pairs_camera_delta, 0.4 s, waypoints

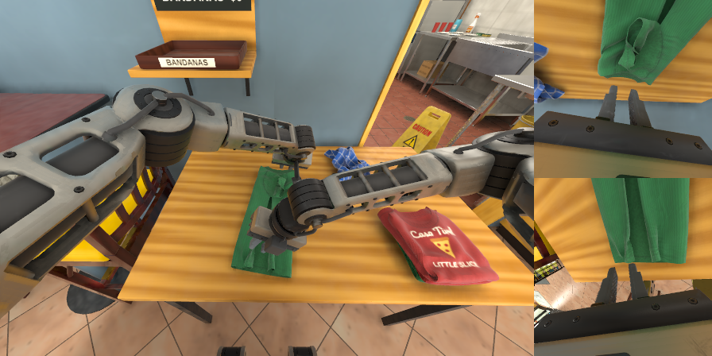R -19 163 431, -42 60 68, 90 39 21, 20. L 67 -42 620, -6 21 98, -99 -16 -2, 20. Base. Head 0 45. Camera 526, 0 -71 -71

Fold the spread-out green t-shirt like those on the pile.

R: position x=+11 y=+1 z=-2 rotation rx=-1.2 ry=+2.8 rz=+2.4 grip=+4 | L: position x=-20 y=-1 z=-5 rotation rx=-2.7 ry=+0.3 rz=-5.1 grip=+6 | base forward=+0 left=+0 turn_left=+0.0
